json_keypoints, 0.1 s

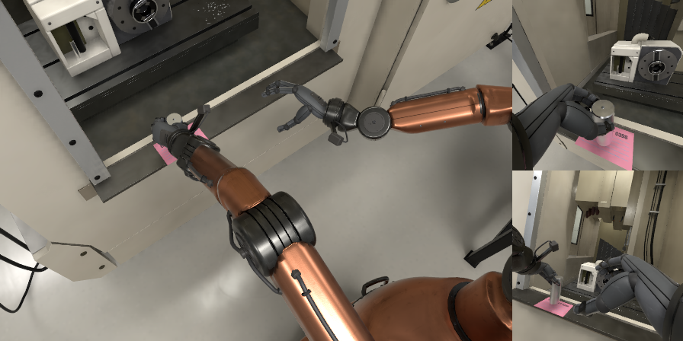R 612 -62 486, 44 71 -54, 83 -9 56, 71, tips 13 -3 104, 17 81 106, 3 81 105, -10 81 102. L 768 116 399, 49 -51 -70, -72 -69 0, 31, tips 13 -17 104, 18 -60 105, 3 -61 105, -10 -55 103. Camera 200 309 1264, 36 -28 -89, -59 -81 2
{"right": {"points": [558.8, -147.4, 551.3, 574.7, -57.6, 461.2, 649.6, -65.9, 511.7], "thumb": [12.8, -2.5, 104.2], "index": [17.5, 80.7, 105.6], "middle": [3.0, 81.0, 105.0], "ring": [-10.2, 80.6, 102.2]}, "left": {"points": [708.9, 177.5, 483.5, 749.6, 98.0, 399.4, 786.5, 133.5, 399.2], "thumb": [12.9, -16.8, 104.3], "index": [17.8, -60.4, 105.2], "middle": [3.1, -60.8, 105.3], "ring": [-10.2, -55.4, 102.6]}}

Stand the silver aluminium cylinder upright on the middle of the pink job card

{"right": {"points": [558.6, -147.5, 551.4, 574.3, -57.6, 461.1, 649.6, -66.0, 512.0], "thumb": [12.6, -3.4, 104.4], "index": [17.4, 80.8, 105.6], "middle": [3.1, 81.5, 105.4], "ring": [-10.1, 80.8, 102.1]}, "left": {"points": [713.9, 174.0, 475.3, 759.1, 100.5, 390.0, 785.2, 125.7, 389.8], "thumb": [15.3, -49.2, 92.2], "index": [16.9, -41.8, 99.6], "middle": [3.5, -49.5, 101.3], "ring": [-9.5, -50.3, 101.2]}}
